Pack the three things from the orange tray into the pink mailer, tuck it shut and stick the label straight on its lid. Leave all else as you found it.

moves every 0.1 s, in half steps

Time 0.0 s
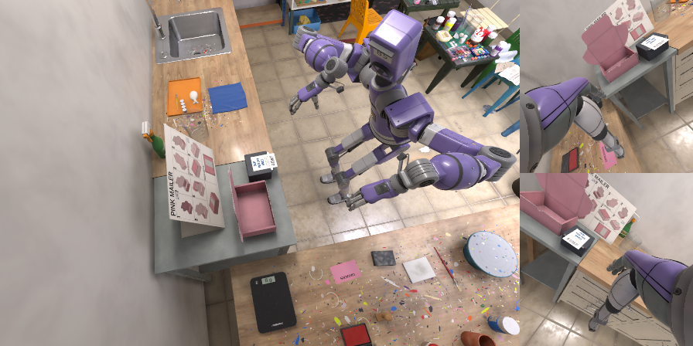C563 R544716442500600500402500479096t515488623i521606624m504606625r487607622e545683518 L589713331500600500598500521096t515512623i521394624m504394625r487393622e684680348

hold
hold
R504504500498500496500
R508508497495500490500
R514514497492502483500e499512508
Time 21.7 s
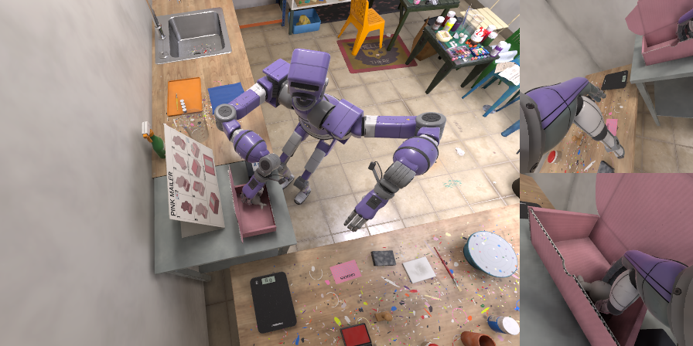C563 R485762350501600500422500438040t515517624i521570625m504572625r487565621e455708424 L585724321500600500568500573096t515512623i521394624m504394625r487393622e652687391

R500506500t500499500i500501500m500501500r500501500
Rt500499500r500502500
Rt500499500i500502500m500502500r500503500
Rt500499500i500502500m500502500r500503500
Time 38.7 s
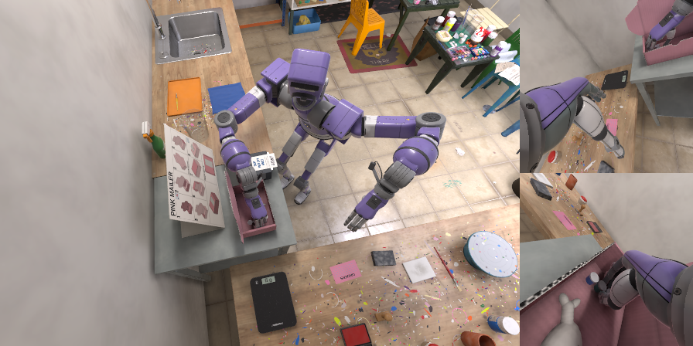C563 R490762326489597478548486414018t516534622i521566624m504567624r488570621e454719425 L585724321500600500568500573096t515512623i521394624m504394625r487393622e652687391

Rt499488502i500505501m500504501
hold
R502490500t500495501i500501500
R504464500500502500500t500496501m500502501
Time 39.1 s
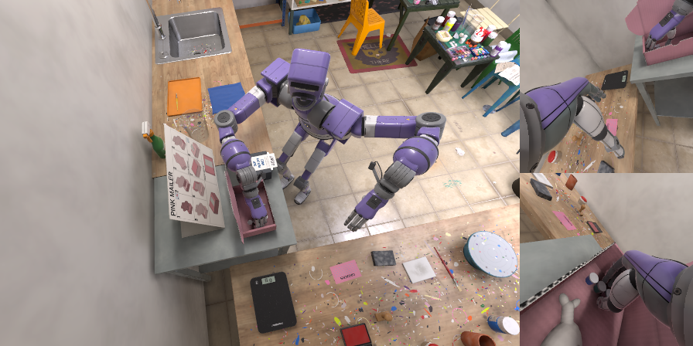C563 R490761326489597478548486414032t515523624i521571625m504570625r488571621e454719425 L585724321500600500568500573096t515512623i521394624m504394625r487393622e652687391

R508432501500512500500t500499501
R509408509500528500500t500501500
R516398522500542500500t500502500e502422502
R526398537500552500500m500499499e508412499
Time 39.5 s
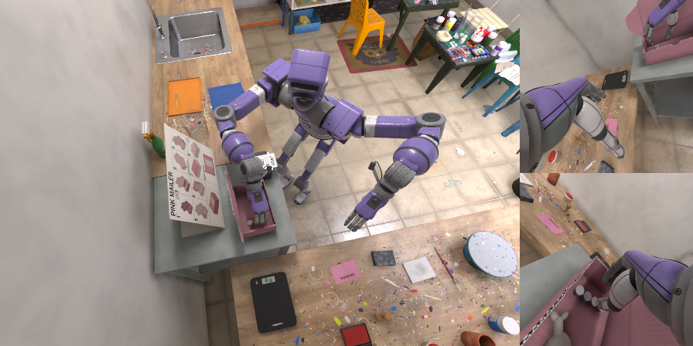C563 R491744328485597480533486407034t515522625i521571625m504571626r488571621e454708425 L585724321500600500568500573096t515512623i521394624m504394625r487393622e652687391

R537408542502554500500
R536428538502548500500
R529450527500534500500
R516476514500518500500
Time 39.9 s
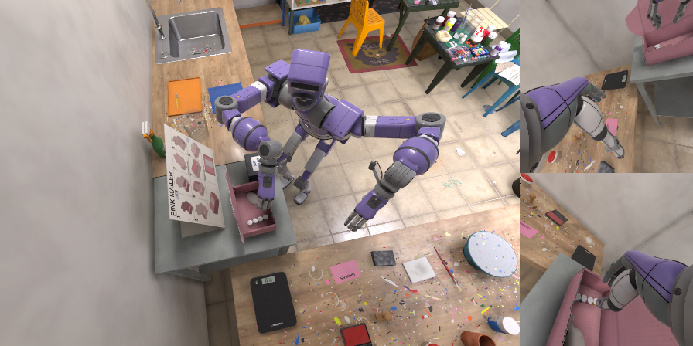C563 R498728336480597486501486401033t515523625i521571625m504570625r488571621e459695424 L585724321500600500568500573096t515512623i521394624m504394625r487393622e652687391

hold
hold
hold
Rt500499500i500501501
Rt500493501i499509502m500492495r500496499
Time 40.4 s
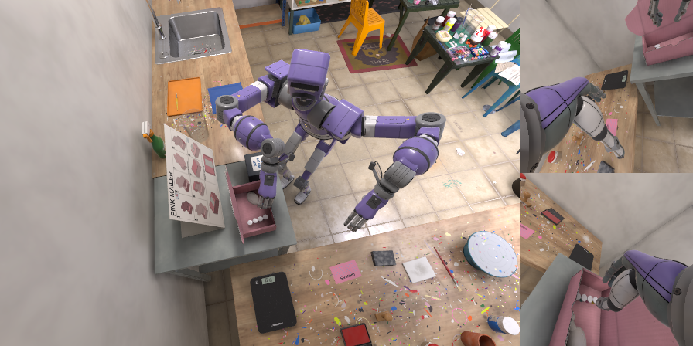C563 R499728337479597487498486401033t515523625i521571625m504570625r488571621e459694424 L585724321500600500568500573096t515512623i521394624m504394625r487393622e652687391

Rt500481502i497521502m501479480r501480487
Rt500472500i495526500m502474461r502469466
Rt500473497i495524496m501483461r502475456
Ri498514496m501496477r501491464
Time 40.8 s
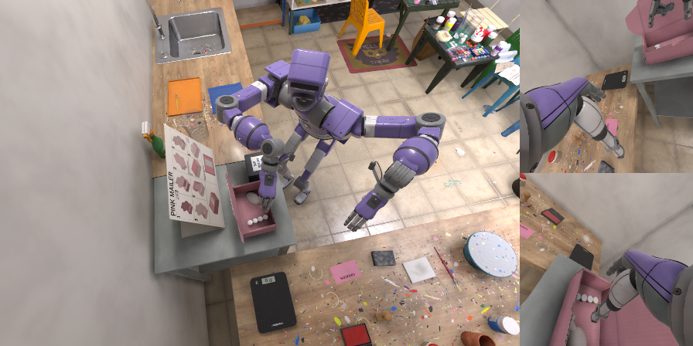C563 R499728337479597487498486401061t515495625i516599626m506543586r490540587e459694424 L585724321500600500568500573096t515512623i521394624m504394625r487393622e652687391

Ri499507498m501499491
Rm500500495r500500493
Rm500500496r500501496
Rm500501497
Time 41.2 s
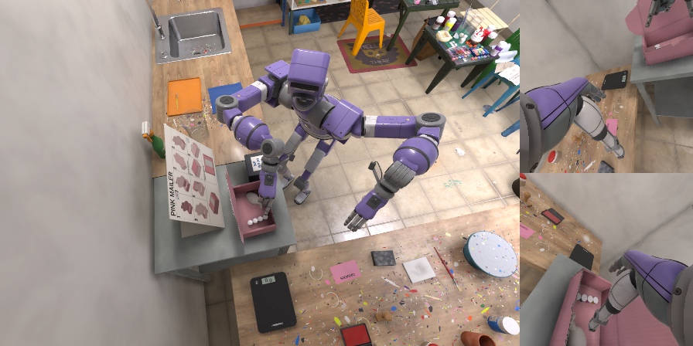C563 R499728337479597487498486401072t515488623i515606623m506543576r490540568e459694424 L585724321500600500568500573096t515512623i521394624m504394625r487393622e652687391

R493496513500502500500t501504501i500495501
R480488538500508500500
R463476566500514498500t500508501i500492501
R447466590500518496500t500507501i500492501e449476570
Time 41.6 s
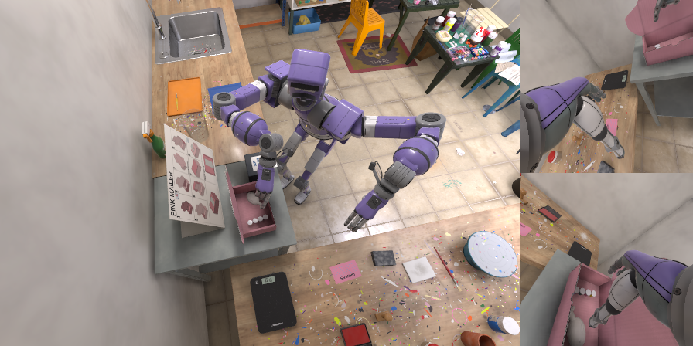C563 R495726344479597487494486401064t515493624i515600625m506544574r490541566e455693428 L585724321500600500568500573096t515512623i521394624m504394625r487393622e652687391

R437460605501522494500t500510500i500489498e445472586
R435460611501524494500t500510497i500487490
R435462611502524496500t500510491i500487484
R437462609502522496500t500512484i501489486
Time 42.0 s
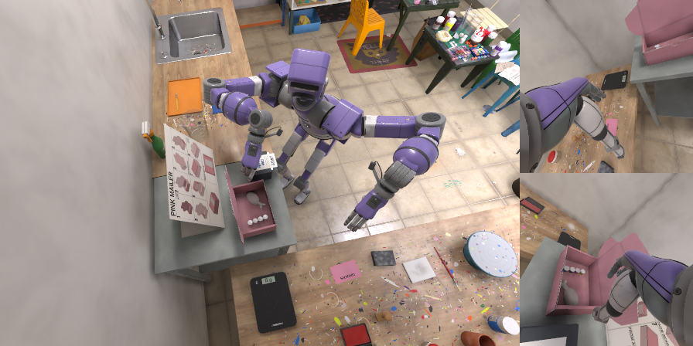C563 R482718366481598490478486404041t516507621i515582615m506544574r490541566e444689447 L585724321500600500568500573096t515512623i521394624m504394625r487393622e652687391

R437462611502522496500t500509485i501490492e466488602
R437468613502524496500t501511491i501490498e475490603
R436474615502524496500t501511497e477500611
R426484616501524494500t501510499i500495500e481514623
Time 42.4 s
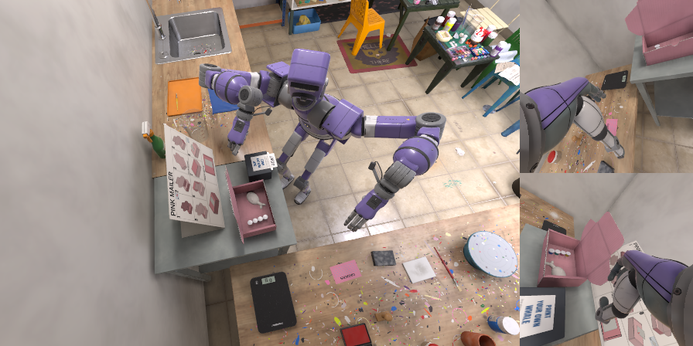C563 R469711389483598492462486409021t516521607i517570608m506544574r490541566e437688469 L585724321500600500568500573096t515512623i521394624m504394625r487393622e652687391

R421496611501522494500t500505499i500499499
R421506611502524496500t500502498i501493497m500500498r500500498
R423512609504524496500t500497500i500497500m499500500r500499500
R424512602502522496500t501501500m500500501
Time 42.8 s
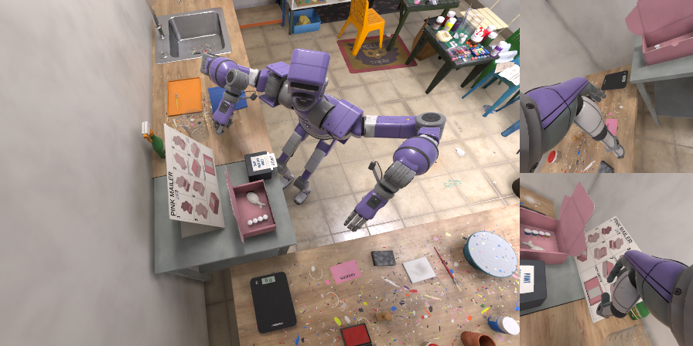C563 R453712412485599495447488416013t517526606i518564606m506543573r490540565e436695495 L585724321500600500568500573096t515512623i521394624m504394625r487393622e652687391

R422510599502522496500t500501500i500500501m500500501r500500501
R418506597502524496500t501509498i502492497m500500498r500501498
R416504599501524494500t500502500i500500501m500501500r500501500
R420506601501522494500i499502501m500500501
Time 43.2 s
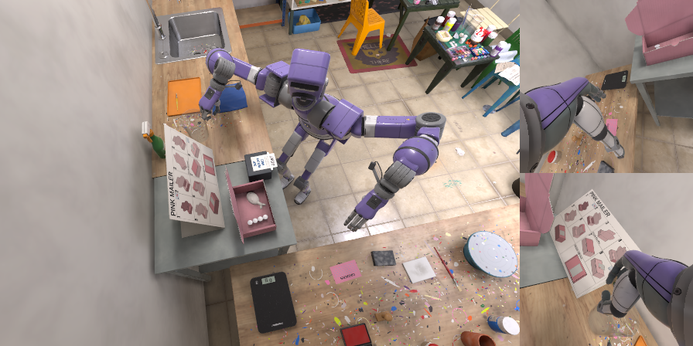C563 R436713433488599497433490426007t517531605i519561606m506544573r490541565e443704516 L585724321500600500568500573096t515512623i521394624m504394625r487393622e652687391

R421508605500522496500r500499501
R417512605500524498500
R412520604502524496500
R412528598502524496500e541526548
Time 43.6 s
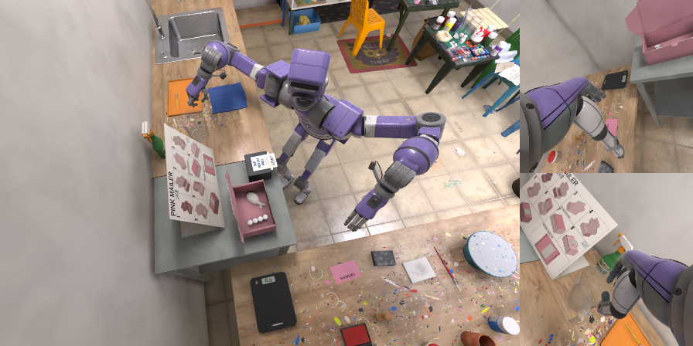C563 R419716454491600499422493438011t517529606i517565608m506543574r490540566e453710532 L585724321500600500568500573096t515512623i521394624m504394625r487393622e652687391

R411536594500524496500e539526542
R413544592500522496500e536522534
R413548588500522498500e529514529
R408550584502524498500e520508516
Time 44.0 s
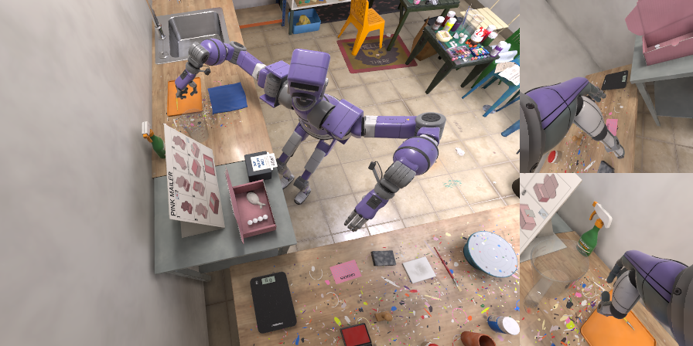C563 R401725473495600499413495451011t517528606i517565608m506543574r490540566e461715539 L585724321500600500568500573096t515512623i521394624m504394625r487393622e652687391

R406548582500524496500e509504507
R408548582500522496500e498500500
R410548586500524498500e496498496
R414548585500524498500e489496493
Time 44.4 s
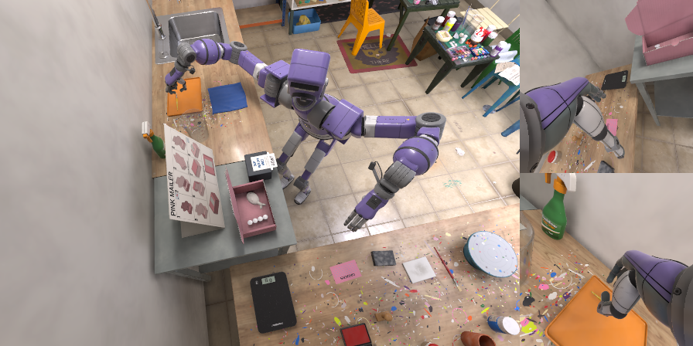C563 R382735491498600500406498466011t517528606i517565608m506543574r490540566e462715540 L585724321500600500568500573096t515512623i521394624m504394625r487393622e652687391

R425546574502520498500e487498489
R440538561502516498500
R460524538500512500500
R480512518
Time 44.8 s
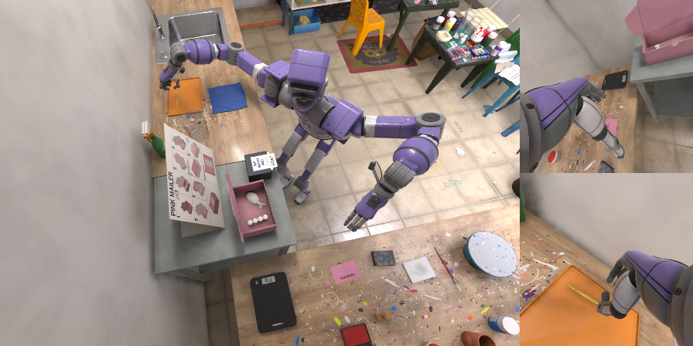C563 R370742504501600500402501478011t517528606i517565608m506543574r490540566e459714538 L584724321500600500568500573096t515512623i521394624m504394625r487393622e652687391

hold
hold
hold
hold
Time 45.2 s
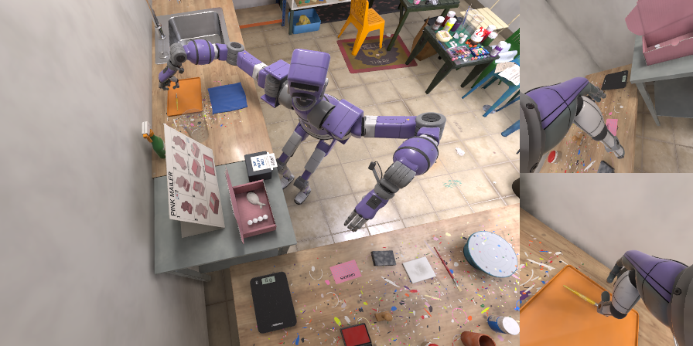C563 R369743505500600500402500479011t517528606i517565608m506543574r490540566e459714538 L585724321500600500568500573096t515512623i521394624m504394625r487393622e652687391

R498532500
R496564502500498500500
R496584504
R498580502
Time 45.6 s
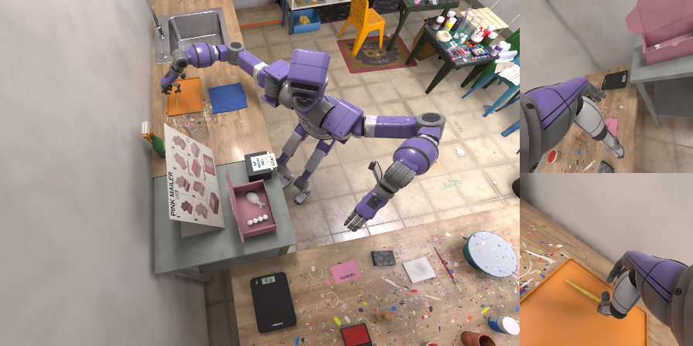C563 R369754505500600500403500478011t517528606i517565608m506543574r490540566e460715539 L585724321500600500568500573096t515512623i521394624m504394625r487393622e652687391

R500570500
R500558498
R500544498
R500534498
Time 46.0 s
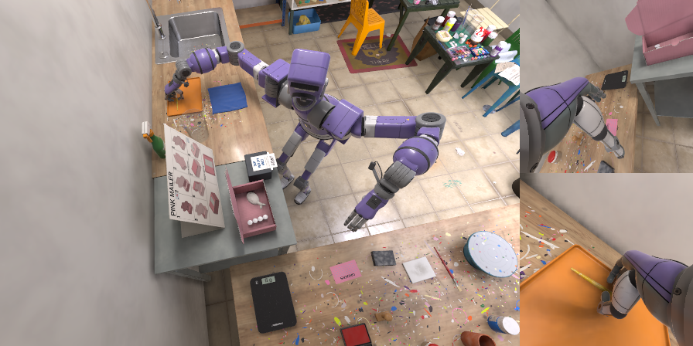C563 R369766505500600500402500478011t517528606i517565608m506543574r490540566e461715539 L585724321500600500568500573096t515512623i521394624m504394625r487393622e652687391

R502518500
R502512500
Rt500504501i500496501
hold
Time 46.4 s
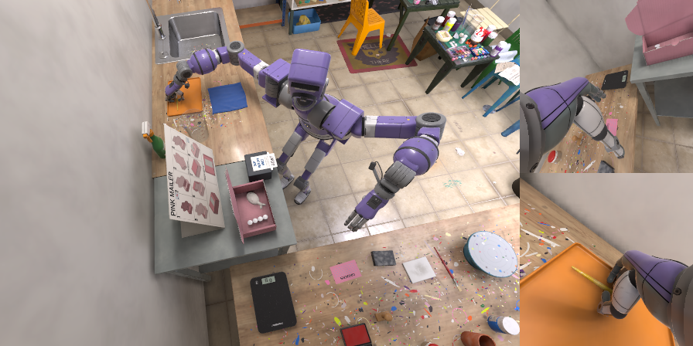C563 R368767505499600499402499478010t517529606i518564607m506543574r490540566e461715539 L585724321500600500568500573096t515512623i521394624m504394625r487393622e652687391

hold
Rt500503501i500496501
R502512502t501502501
Rt501502500i501496501
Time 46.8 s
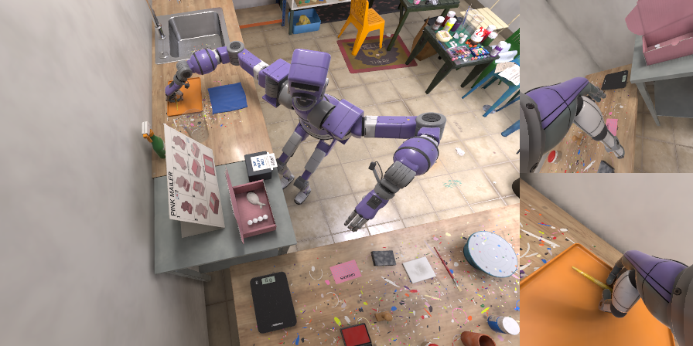C563 R368767505499600499402499478003t517534606i518560607m506543574r490540566e461715539 L585725321500600500568500573096t515512623i521394624m504394625r487393622e652687391

Rt501502500i501496501
Rt500503500i500496501
Ri500497502
Rt500499500i499500501
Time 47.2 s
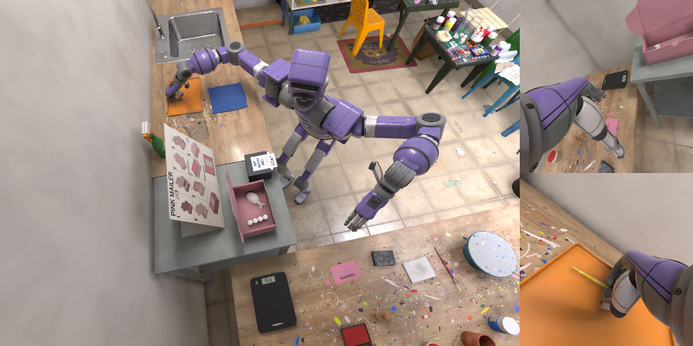C563 R368767505499600499402499478000t517536606i519556607m506543574r490540566e461715539 L585725321500600500568500573096t515512623i521394624m504394625r487393622e652687391

Rt501501499i500499499m500500497r500501498
R500508502t501502499r500500497
R500500502t501503499i500498500m500500497
R500490502m500500497r500500497
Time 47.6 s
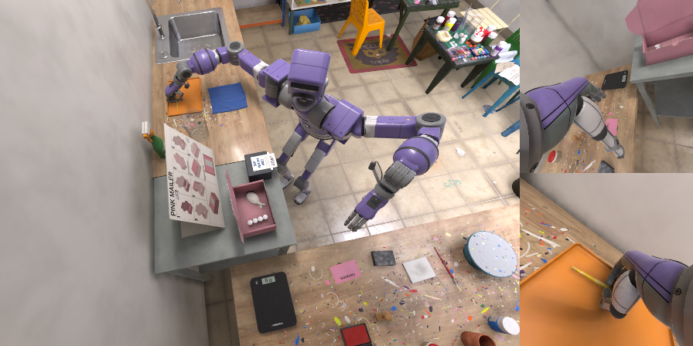C563 R368767505500600499402500478000t518536605i519556606m506543571r490540563e461715539 L585724321500600500568500573096t515512623i521394624m504394625r487393622e652687391

R500484502m500500497r500500497e500506500 Le500498500
R500478500i500497499m500500497
R500472498m500500497r500501497
R500458498t500503500m500500497
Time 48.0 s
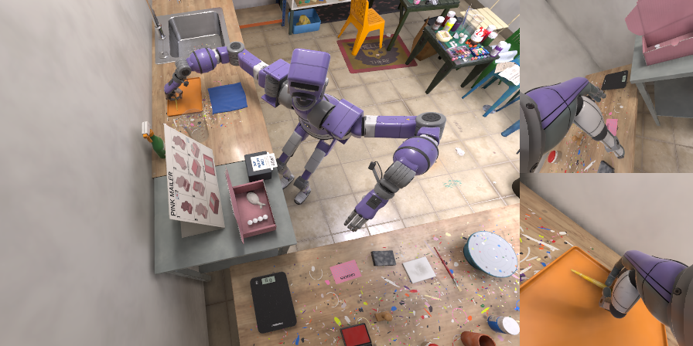C563 R369763505500600500402500478000t518536605i519555607m506544567r490540560e461715539 L585724321500600500568500573096t515512623i521394624m504394625r487393622e652687391

R498438500r500501498
R498426500t500503499i501497499m500501498r500501498
R498428500i501496498
R498448500
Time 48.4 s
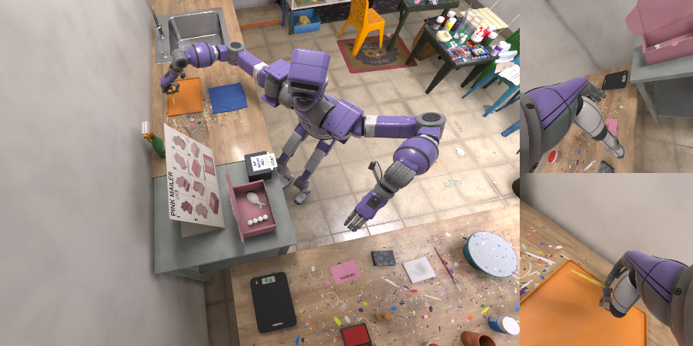C563 R368749505500600500403500478000t518537606i519555608m506544565r490542557e459714538 L585724321500600500568500573096t515512623i521394624m504394625r487393622e652687391

R498474500
hold
hold
hold
B499501499
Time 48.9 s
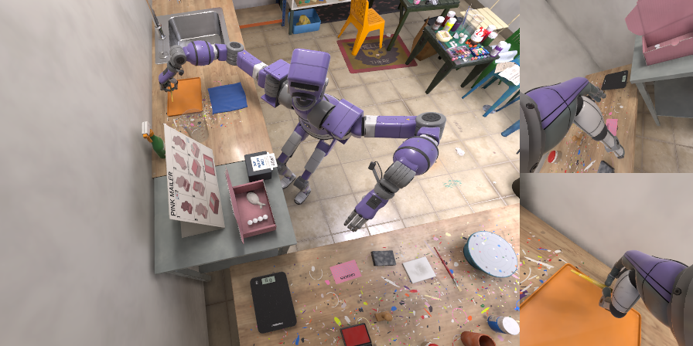C563 R368746505500600500402500478000t518537606i519555607m506545565r490542557e459714538 L585724321500600500568500573096t515512623i521394624m504394625r487393622e652687391

B499503498
B499506496
B499509494
B499512492
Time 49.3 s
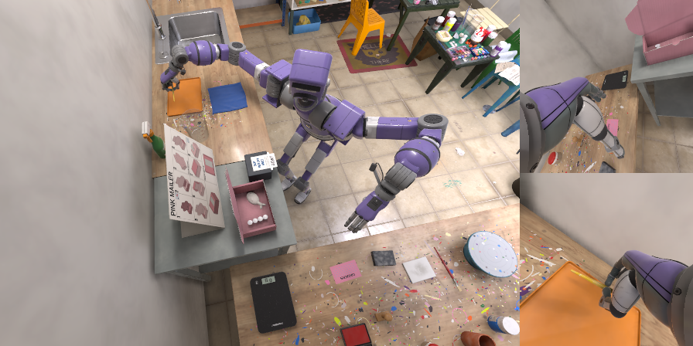C563 R371746506500600500402500479000t518537606i519555607m506545565r490542557e461714537 L585724319500600500569500572096t515512623i521394624m504394625r487393622e653687389

B498515490
B498518488
B498520486
B497523484
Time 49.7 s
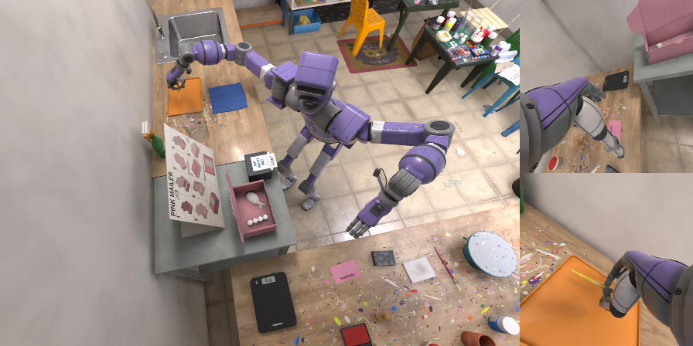C563 R379746508500600500402500483000t518537606i519555607m506545565r490542557e470714536 L586724313500600500572500570096t515512623i521394624m504394625r487393622e656687382

B497526482
B497528480
B497530479
B496533478
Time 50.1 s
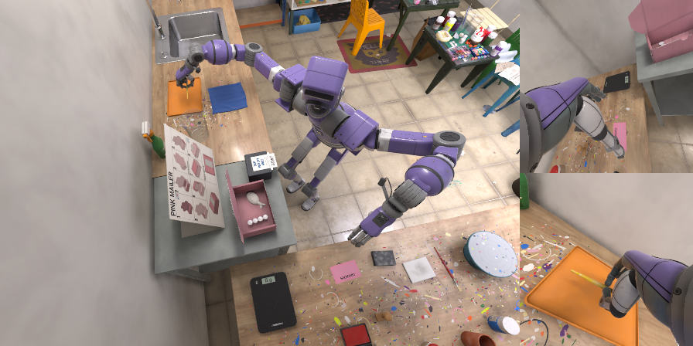C563 R391746511500600500401500488000t518537606i519555607m506545565r490542557e483714534 L587724305500600500576500565096t515512623i521394624m504394625r487393622e660687370

B496535477
B496536475
B496537474
B496539473
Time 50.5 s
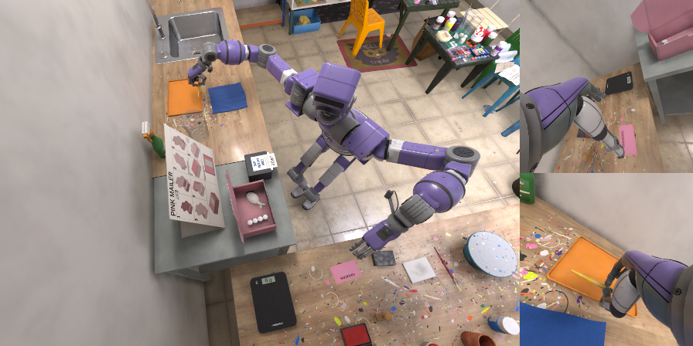C563 R408746514500600500400500496000t518537606i519555607m506545565r490542557e500714531 L588724294500600500580500560096t515512623i521394624m504394625r487393622e666687354

B496540473
B496540473
B495541472
B495542471
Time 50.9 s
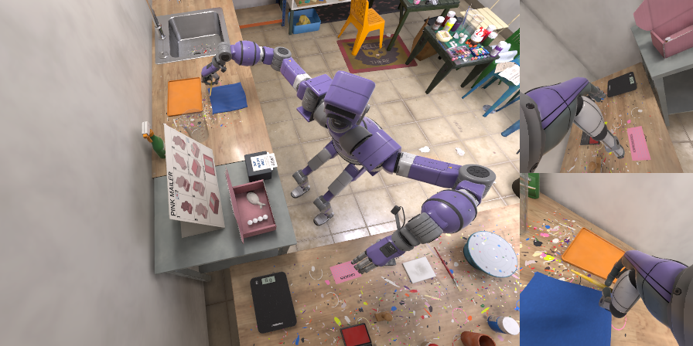C563 R426746515500600500400500504000t518537606i519555607m506545565r490542557e519714525 L588724282500600500585500553096t515512623i521394624m504394625r487393622e670687335

B496542471
B496542471
B496541472
B495541472
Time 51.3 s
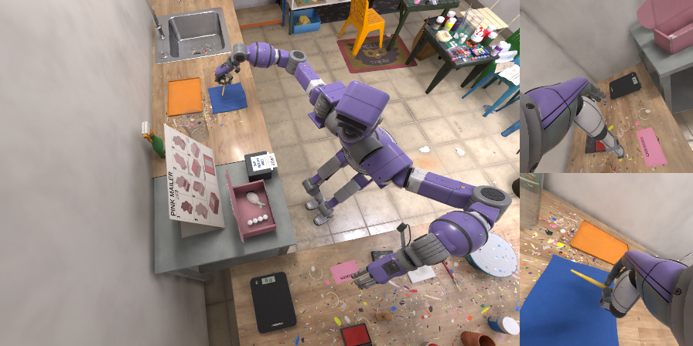C563 R444746516500600500401500512000t518537606i519555607m506545565r490542557e538714517 L586724270500600500589500546096t515512623i521394624m504394625r487393622e673687316

B495541472
B496539473
B496538473
B496536475
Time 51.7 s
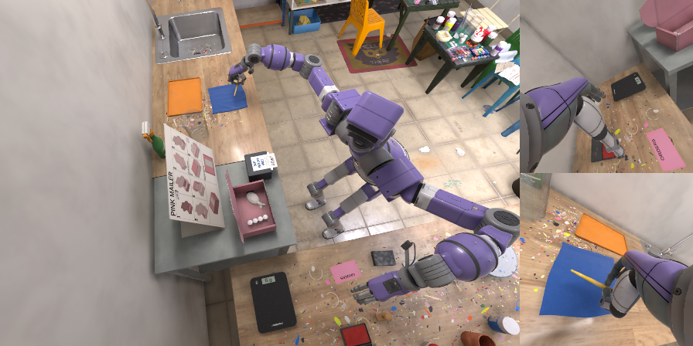C563 R462746514500600500402500519000t518537606i519555607m506545565r490542557e556714508 L584725258500600500592500539096t515512623i521394624m504394625r487393622e674687297

B496535476
Rt499503499i501495497 B497533477
B497531479
B497529481
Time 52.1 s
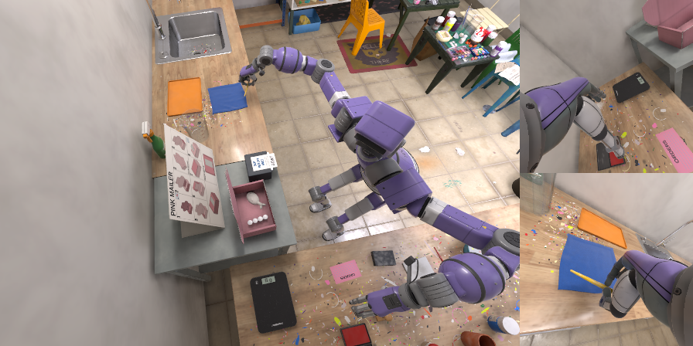C563 R476746512500600500403500526000t518537606i519555607m506545565r490542557e570714500 L582725248500600500594500533096t515512623i521394624m504394625r487393622e674687281

B497527482
B497524483
B497521485
B497519487
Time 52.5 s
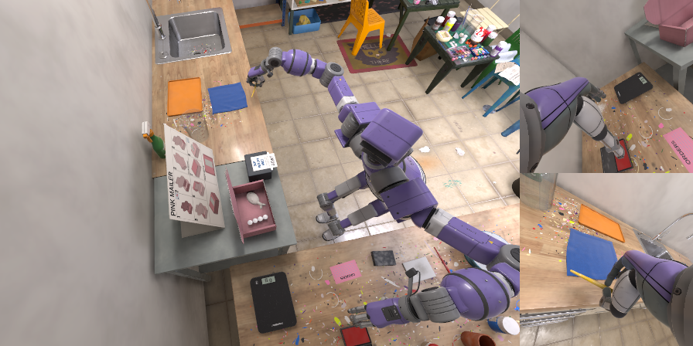C563 R487746510500600500405500530000t518537606i519555607m506545565r490542557e580714493 L580725242500600500596500528096t515512623i521394624m504394625r487393622e674687270

B498516489
R500500500 B499513491
B499510493
B499507495
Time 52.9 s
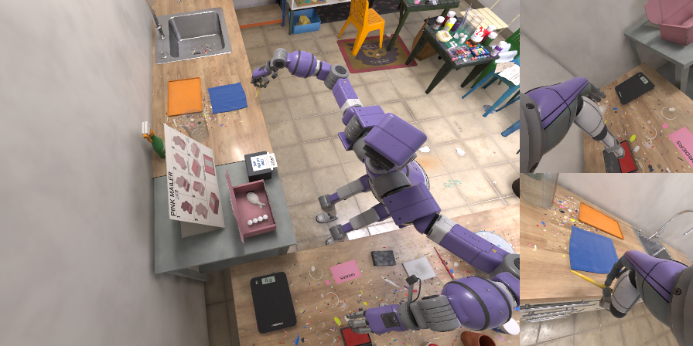C563 R492746509500600500405500533000t518537606i519555607m506545565r490542557e586714489 L579725238500600500597500526096t515512623i521394624m504394625r487393622e673687263

hold
hold
hold
R497500470500494500500
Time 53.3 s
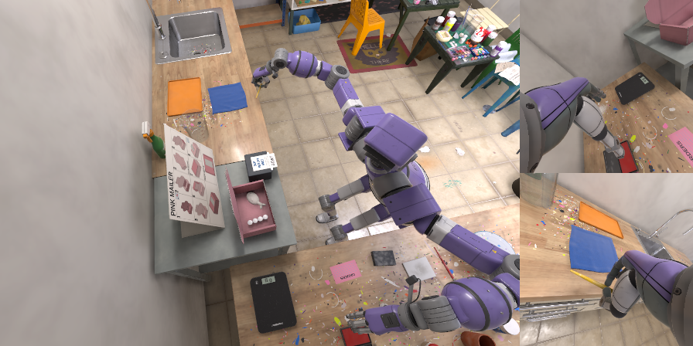C563 R492746509500600500405500533000t517537606i519555607m506545565r490542557e587714489 L579724238500600500597500526096t515512623i521394624m504394625r487393622e673687263

R497498434500488500500
R496496402500484500500
R496498388500482500500
R496498382500480500500
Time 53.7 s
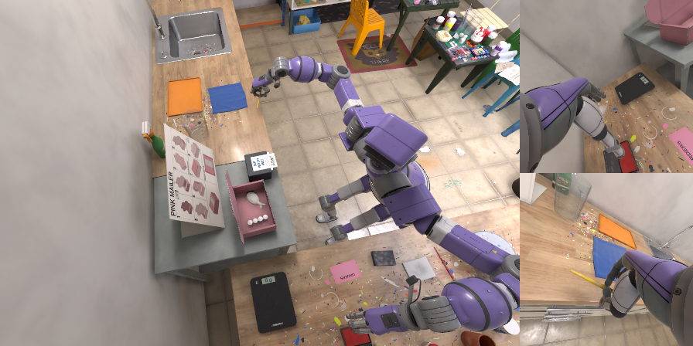C563 R492745488500600501402500521000t517537606i519555607m506545565r490542557e588714489 L579724238500600500597500526096t515512623i521394624m504394625r487393622e673687263

R496498384498480500500
R496496382498480498500
R496494382498480498500
R492494386500480500500
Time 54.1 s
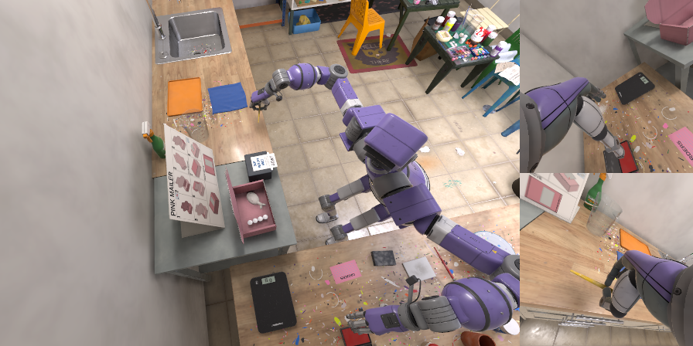C563 R491744464500600500400500507000t517537606i519555607m506545565r490542557e584713488 L579724238500600500597500526096t515512623i521394624m504394625r487393622e673687263

R490492384498480500500
R494494382498480500500
R497498378500478500500
R495498380500480500500
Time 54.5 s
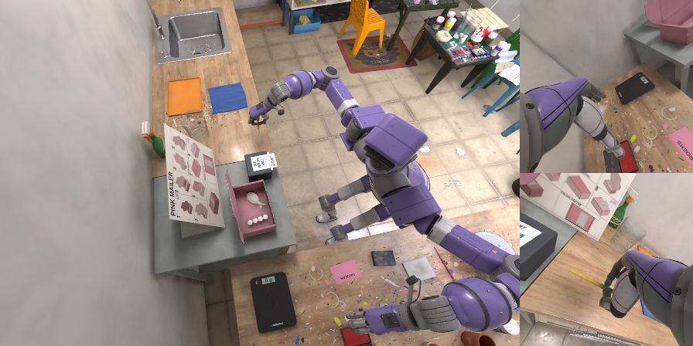C563 R489743439500600500400500492000t517537606i519555607m506545565r490542557e574712486 L579724238500600500597500526096t515512623i521394624m504394625r487393622e673687263

R493498380498480500500
R491498380498480498500e430486467 Le500500500
R487498381500480500500
R487492381500480500500
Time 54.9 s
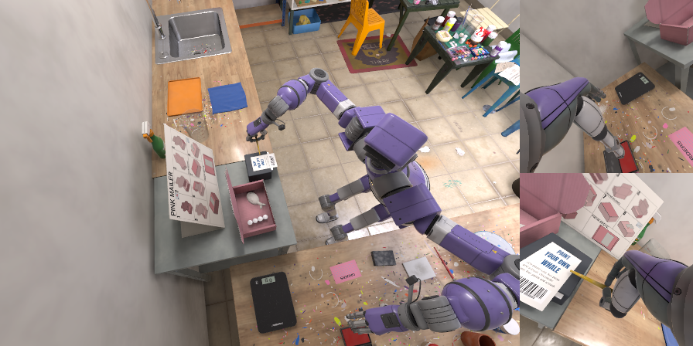C563 R487743414500600500402500478000t517537606i519555607m506545565r490542557e560709479 L579724238500600500597500526096t515512623i521394624m504394625r487393622e673687263

R493494380498480500500
R496494382498480500500
R496498382500480500500e431488437
R497498380500478500500e432486431
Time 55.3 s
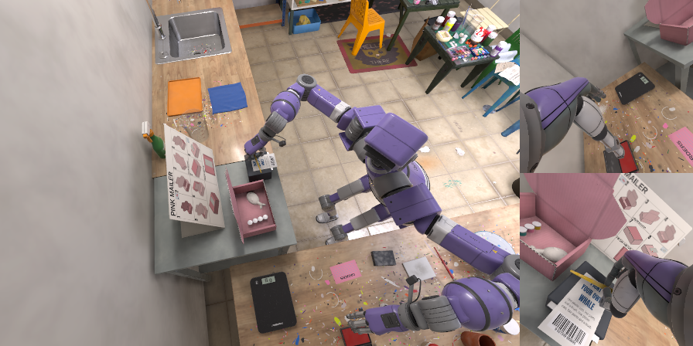C563 R486742390501600500407501464000t517537606i519555607m506545565r490542557e544707466 L579724238500600500597500526096t515512623i521394624m504394625r487393622e673687263

R500498381498480500500e440488430
R501498377498480500500e441488420
R497496380498480502500e447488415
R495498378500478502500e450490409
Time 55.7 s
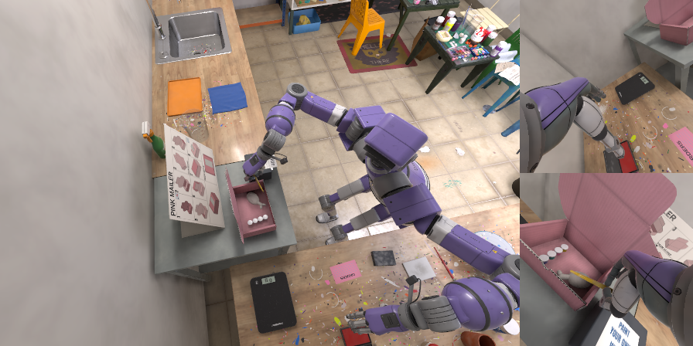C563 R486741364500600500413500451000t517537606i519555607m506545565r490542557e532705450 L579724238500600500597500526096t515512623i521394624m504394625r487393622e673687263

R494500382500480500500e456492406
R492496382498480500500
R492492386498480502500
R496494400498484502500
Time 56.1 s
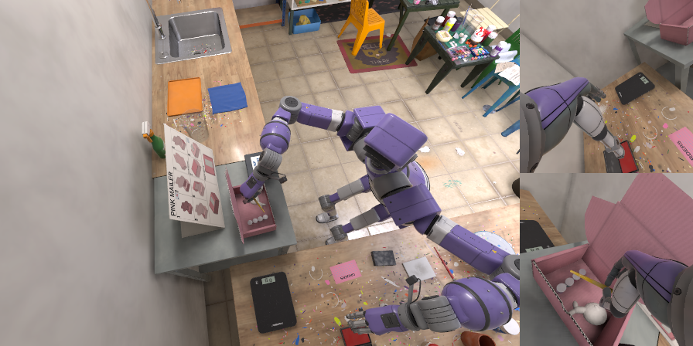C563 R485740340500600500421500439000t517537606i519555607m506545565r490542557e524703430 L579724238500600500597500526096t515512623i521394624m504394625r487393622e673687263

R498498428500488500500
R500500462
hold
R500500498498500502500
